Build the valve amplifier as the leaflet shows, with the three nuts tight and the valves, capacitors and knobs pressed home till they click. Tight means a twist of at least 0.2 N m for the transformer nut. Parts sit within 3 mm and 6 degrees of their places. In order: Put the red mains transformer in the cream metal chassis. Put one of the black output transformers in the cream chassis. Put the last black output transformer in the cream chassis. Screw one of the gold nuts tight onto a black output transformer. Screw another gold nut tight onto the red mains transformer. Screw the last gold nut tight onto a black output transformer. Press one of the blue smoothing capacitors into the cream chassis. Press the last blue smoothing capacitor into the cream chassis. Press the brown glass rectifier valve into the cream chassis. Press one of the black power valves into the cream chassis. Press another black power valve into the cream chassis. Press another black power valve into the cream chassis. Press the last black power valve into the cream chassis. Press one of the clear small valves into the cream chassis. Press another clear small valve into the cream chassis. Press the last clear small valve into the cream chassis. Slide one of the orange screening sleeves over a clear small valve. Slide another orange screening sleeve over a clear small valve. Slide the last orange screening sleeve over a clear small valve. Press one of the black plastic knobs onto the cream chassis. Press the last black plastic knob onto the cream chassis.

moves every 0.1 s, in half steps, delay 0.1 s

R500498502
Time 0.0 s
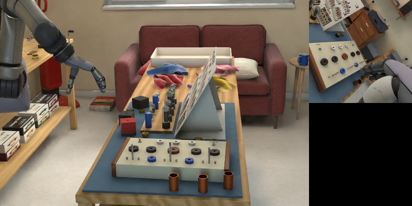C518 R446603602501600497598500520081t513490603i518589604m503589605r489590602e385544657

hold
Ri501500500r500491501
Rm501500500r500464495
Ri502500500m502500500r502447472
Rr502458456
Rr502482465
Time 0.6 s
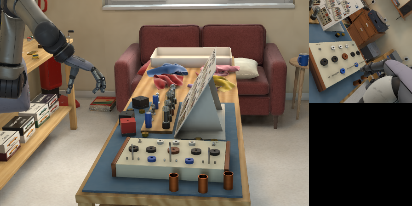C518 R446603601501600497598500520081t513490603i519589604m504589605r489552595e385544657

Rr501497483
Rr500499494
Rr500500495
R500500504
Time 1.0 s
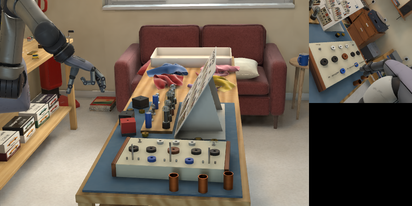C518 R446603601501600497598500520081t513489603i520589604m505589605r492533559e385544657

R502502512502498504500
R504506526504494508500
R508512544506490516500e504502504
R511518562510486522500e504502504
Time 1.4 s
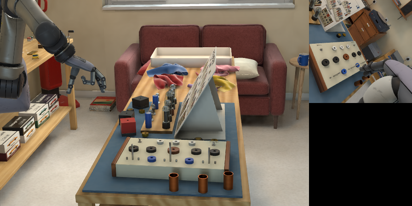C518 R446604603499600498598502521081t513489603i520589604m505589605r491534556e386544657

R509522580512482530500e508502506
R505524594512478538500e512502510
R499528606512476548500e516502514
R491528614508476556500e516504514
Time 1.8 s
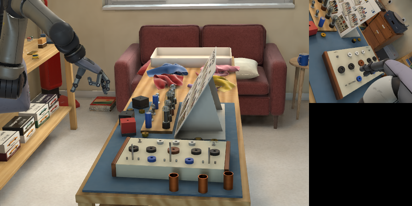C518 R447608615482598504594516531081t513489603i520589604m505589605r491534556e387544659

R481528620503474562500e518506518
R471524620495474568500e518506520
R463518616485474572500e520508522
R457512608473476574500e520508522
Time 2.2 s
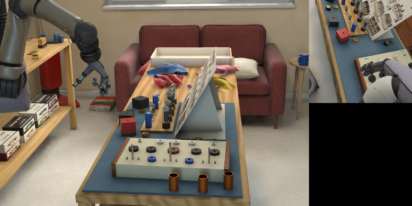C518 R443613635449586501577546545081t513489603i520589604m505589605r491534556e390545662

R459508600461474570500e522510522
R467504594453472560500e524510518
R481504592450470544500e526510510
R499508594458466526500e530512498
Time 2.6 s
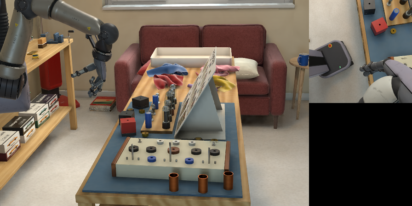C518 R435613652420554475543581541081t513489603i520589604m505589605r491534556e393546666

R519514600476464506500e538514482
R535518610498464490500e542518464
R545514622518468478500e546520448
R547500632536474470500e545524438
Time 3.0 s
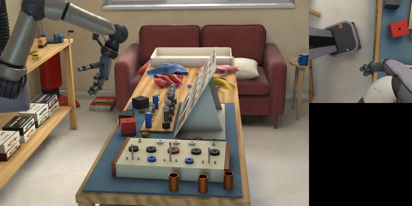C518 R437615668424540450527591532081t513489603i520589604m505589605r491534556e399549664

R545480634550482466500e543526432
R541460628558488466500e539530430
R537444612562492467500e537536428
R537438590562492469500e537542428
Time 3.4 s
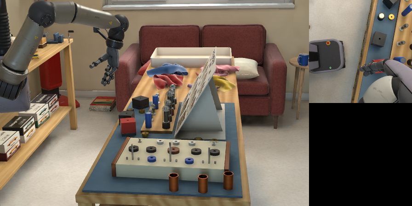C518 R446614691440565453537574556081t513489603i520589604m505589605r491534556e407553654

R539440564558488470500e535546426
R542450536552486468500e533552426
R548464514546484464500e531558426
R552476496538482460500e525562428
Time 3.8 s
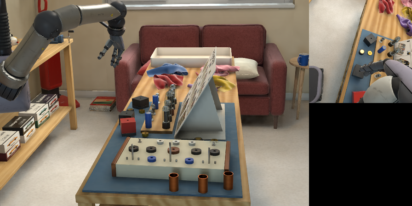C518 R454605704457587476543543579081t513489603i520589604m505589605r491534556e413561641

R552484484532482458500e521560432
R550490474524484458500e515556438
R546492472518488462500e510552446
R542492472514492466500e504544456
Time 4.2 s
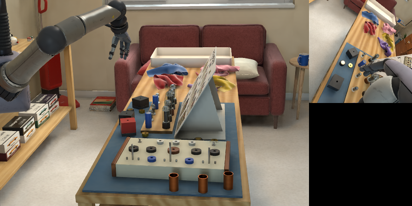C518 R464602703482598491541516590081t513489603i520589604m505589605r491534556e417571630

R534492476510494472500e502536466
R524494482508496478500e500526474
R514496488504498486500e500516484
hold
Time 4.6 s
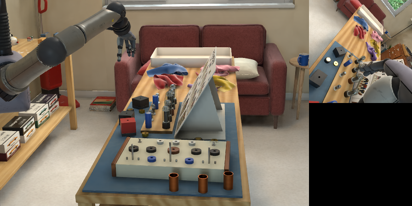C518 R471601699500600498539502592081t513489603i520589604m505589605r491534556e418578623

hold
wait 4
R496498504
hold
hold
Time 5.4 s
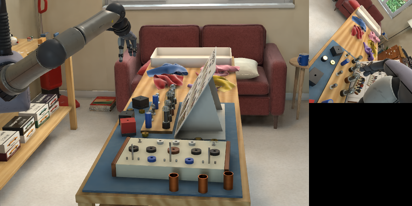C518 R472601698503600499539500592081t513489603i520589604m505589605r491534556e418578622

hold
R498498502 B500500499
B502501490
B506503474
B511504457
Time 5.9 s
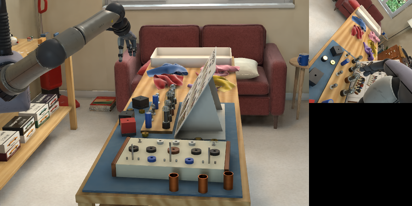C518 R472601697503600499540500592081t513489603i520589604m505589605r491534556e417578622

B514505444
B516506436
B516506434
B515505438
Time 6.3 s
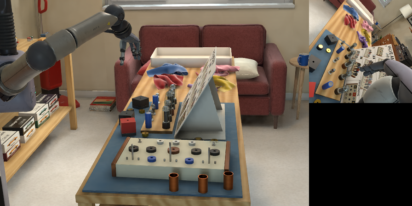C518 R476601680503600498553500585081t513489603i520589604m505589605r491534556e410578614

B512504449
B509503465
B504502484
hold
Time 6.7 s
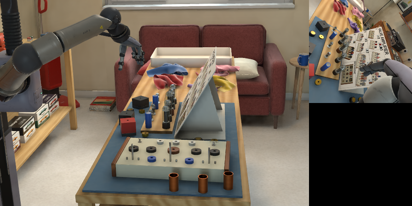C518 R477601663502600498565500576081t513489603i520589604m505589605r491534556e402578608

hold
hold
hold
hold
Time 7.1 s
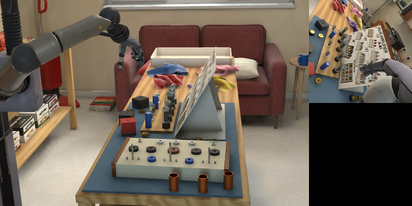C518 R477600663502600498566500575081t513489603i520589604m505589605r491534556e402578608

hold
hold
R493498528500508500500t500505501i500494501m500495500
R485498556500516500500
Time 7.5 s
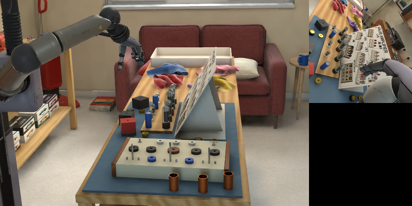C518 R477601663502600498566500575081t513490603i520589604m505589605r491534556e402578608

R478500592500524500500t500505501m500495500
R474506610500530500500t500505501i500498500m500499500
R472524617500532500500t500512502i500495501m500496501r500500498e509456546
R472544611500534500500t500501500i501500500m500499500r501500500e510458547
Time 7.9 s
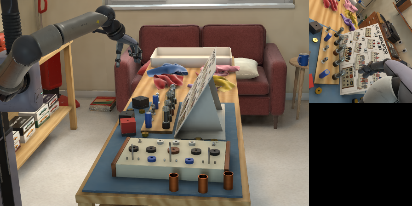C518 R474601678502600498576500565074t513497605i520582605m505584605r491534555e402573612

R479574587500534500500t500497499i500501500m500499500r500500501e512468542
R484596560500536500500r500500501e510474537
R492614532502536499500e511484528
R494622513502536499500e513490527
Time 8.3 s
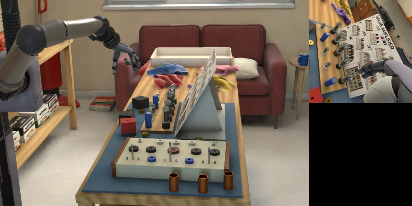C518 R470614692501600497588501548073t513497604i520582606m505583605r492534556e404567620

R497626505502534499500e521494531
R499626503500534500500e530498540
R499622504500532500500e541504545
R499616504500530500500e546514543
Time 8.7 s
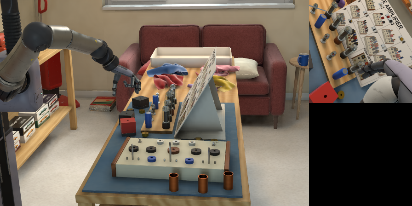C518 R470636692501600497596500529074t513496604i520582606m505583606r492534556e408565625

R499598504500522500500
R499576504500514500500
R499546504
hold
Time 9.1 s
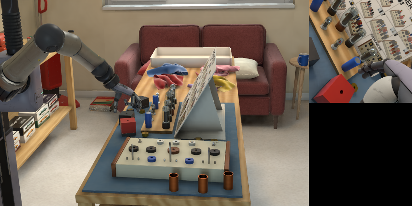C518 R470653693500600497599501517074t513496604i520582606m505583605r492534556e415568632

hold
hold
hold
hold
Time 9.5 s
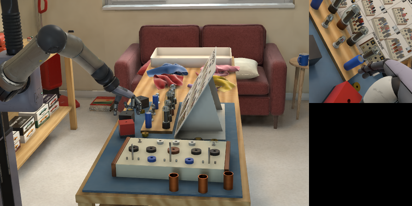C518 R470654693500600497599500516074t513496604i520582606m505583606r492534556e417569633

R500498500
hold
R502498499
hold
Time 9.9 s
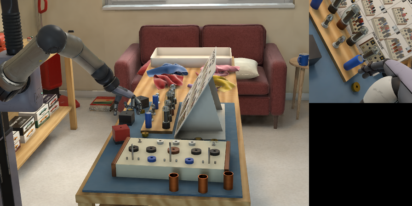C518 R470654693500600497599500516074t513496604i520582606m505583606r492534556e416569633

hold
hold
R492486484
R485476463499498498500
R474474431499496498500
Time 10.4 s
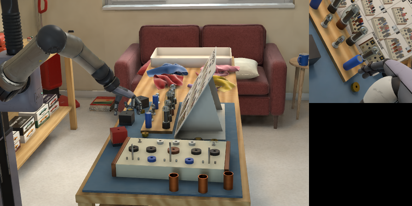C518 R470654692500600497599500516074t513496604i520582606m505583605r492534556e416569632

R469482407499494498500
R467492395500494500500e425514403
R469500403500494500500
R478518434
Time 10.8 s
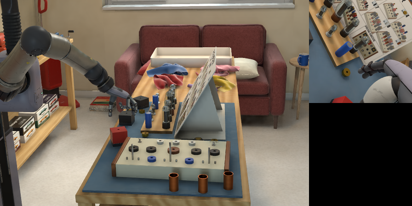C518 R466650678501600497598499519074t513496604i520582606m505583605r492534556e405568619

R487530467
R493528492
R498516501
hold
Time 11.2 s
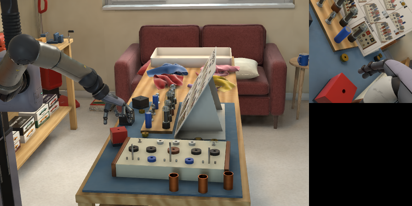C518 R463654669501600497598499521074t513496604i520582606m505583606r492534556e400572611

hold
hold
R503522503501492502500
R506544504501486502500
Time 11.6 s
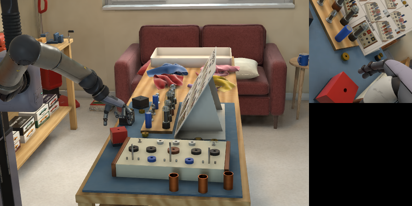C518 R463655669501600497598499521074t513496604i520582606m505583605r492534556e401573611

R506560506
R504560505500492500500
R501546504
R499530503
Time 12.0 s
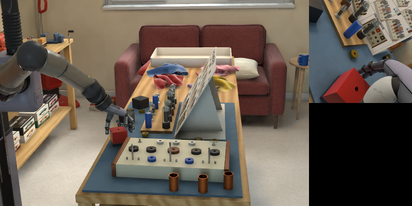C518 R464665669500600497596500527074t513496604i520582606m505583606r492534556e405577611

hold
hold
hold
Rt500505500i500497500m500496500
Rt500513500i500489500m500489500
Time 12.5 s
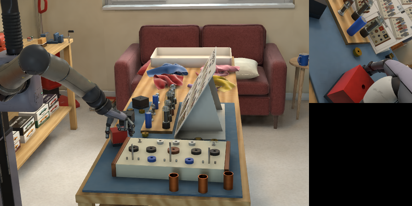C518 R464667669501600497596500527074t513496604i520582606m505583606r492534556e407580611

Rt500513500i500489500m500489500
Rt500512500i500490500m500488500
Rt500499500i500489500m500488500
Rt500507500i500498500m500498499
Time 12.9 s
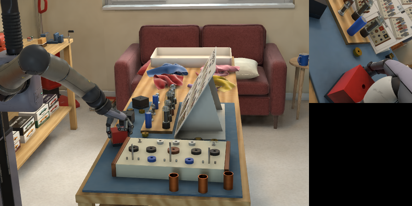C518 R463667669501600497596500527053t513506604i520572606m505571606r492534556e407580611

Rt501523497i499493499m500492497r500500498
Rt502538492i499487498m500487496
R499496503t503540490i499483498m500484496r500500497
R499490503t503539489i499481497m499481495
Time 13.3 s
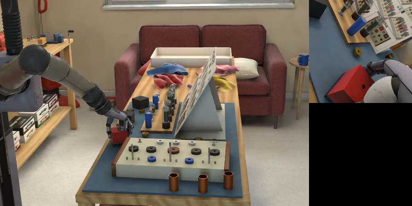C518 R463667669501600497596500527050t513507604i520570605m505570605r492534554e407580611

R499478503r500500498
R499458503r500500498
R498442501r500500498
R496450501
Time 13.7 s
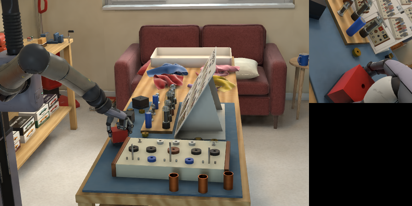C518 R464666669500600497596501527050t513508605i520570606m505571605r492534551e406579611

R497462503i498480497r500500498
hold
hold
Rr500501498
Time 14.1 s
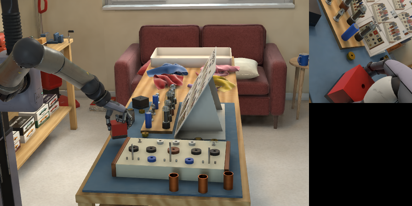C518 R463659669500600497596500527050t513508605i520571606m505571605r492534549e403575611

R499492503
hold
R500474500500504500500
R501438497500508500500r500501499
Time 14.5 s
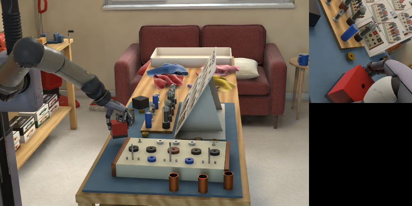C518 R464659669501600497596500527050t513508605i520571606m505571605r492535547e403574611

R507402489500512500500
R513380481500514500500e442462496
R524378465500514500500e446478489
R537386445500514500500
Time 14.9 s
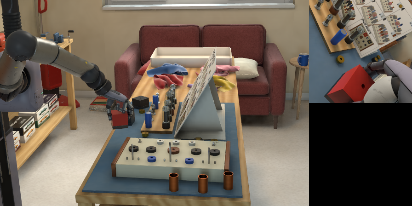C518 R465647667500600497598500521050t513508605i520571606m505571605r492536546e396569612

R549400426502516499500
R557418411502516499500
R564438401500516500500
R571458396500516500500
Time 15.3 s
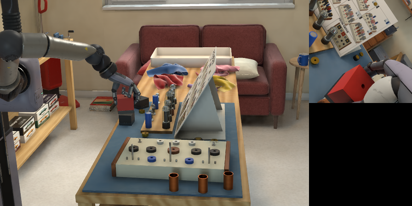C518 R473630655500600499599500512050t513508605i520571606m505571605r492536546e390569608

R574474393500516500500e522526490
R574486393500516500500e529528492
R572490394500516500500e535528497
R572492394500518500500
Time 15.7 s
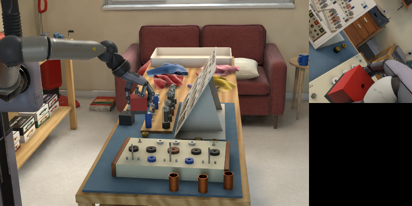C518 R486626637499600499600501503050t513508605i520571606m505571605r492536546e393573607

R572492395499518498500
R572490394499518498500
R567498399499516498500
R559510406499514498500
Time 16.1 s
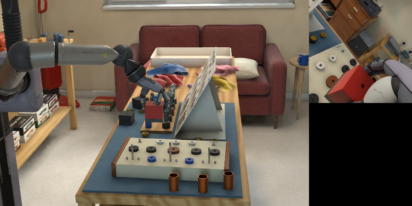C518 R498626617498600500600502493050t513508605i520571606m505571605r492536546e401577608

R544526430499512498500
R527542461
R511540488
hold
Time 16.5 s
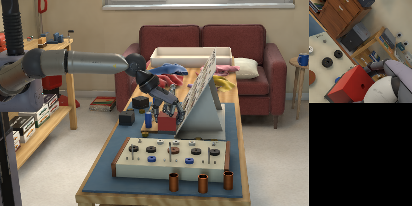C518 R507632603498600501599502486050t513508605i520571606m505571605r492536546e409583610

R496502506
hold
hold
hold
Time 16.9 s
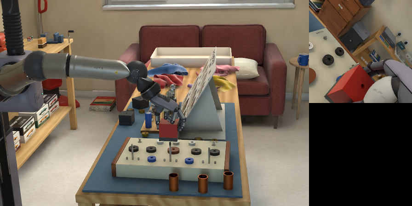C518 R508636603499600500599501485050t513508605i520571606m505571605r492536546e410585610

hold
hold
R496488506
R494486506
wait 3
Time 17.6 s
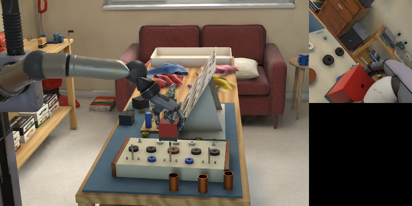C518 R508635603499600500599501485050t513508605i520571606m505571605r492536546e409584610

hold
R499496503
R501500502
R501504502500502500500t502538489r500501500
R499504503
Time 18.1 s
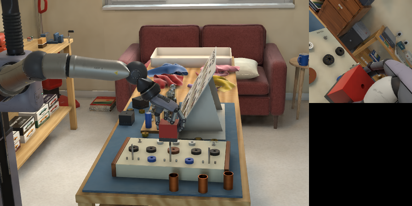C518 R508636603499600500599501485050t513508605i520571606m505571605r492536546e410585610

hold
hold
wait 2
R497490505502500499500
R497492505
